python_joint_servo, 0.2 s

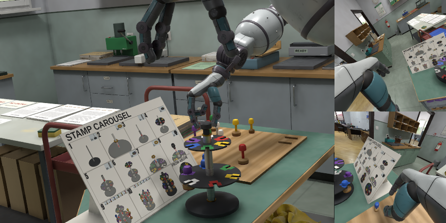R joints 118 44 -115 108 67 -30 62, 706 -32 161, -13 32 -94, 92 39 1, 20, tips 22 29 153, 23 86 155, 9 54 93. L joints 32 74 34 111 79 -103 11, 511 605 488, 0 0 -100, -100 0 0, 119, tips 21 14 152, 30 -130 154, 6 -130 154. Torso joints 498. Base. Camera 241 1377 590, 38 -89 -25, -93 -37 -10
right.servo_j([2.061, 0.765, -2.015, 1.891, 1.172, -0.529, 1.089])
right.gripper.move(0.020)
right.move_thumb(0.022, 0.029, 0.153)
right.move_index(0.023, 0.086, 0.155)
right.move_middle(0.009, 0.054, 0.093)
left.servo_j([0.564, 1.286, 0.598, 1.930, 1.378, -1.791, 0.197])
left.gripper.move(0.119)
left.move_thumb(0.021, 0.014, 0.152)
left.move_index(0.030, -0.130, 0.154)
left.move_middle(0.006, -0.130, 0.154)
torso.move(0.498)
base.move(0.000, 0.000, 0.000)

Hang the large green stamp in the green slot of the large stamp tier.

right.servo_j([2.104, 0.858, -2.053, 1.867, 1.308, -0.506, 0.934])
right.move_thumb(0.021, 0.029, 0.154)
right.move_index(0.022, 0.086, 0.155)
right.move_middle(0.008, 0.054, 0.093)
left.servo_j([0.567, 1.291, 0.597, 1.929, 1.381, -1.791, 0.198])
torso.move(0.497)
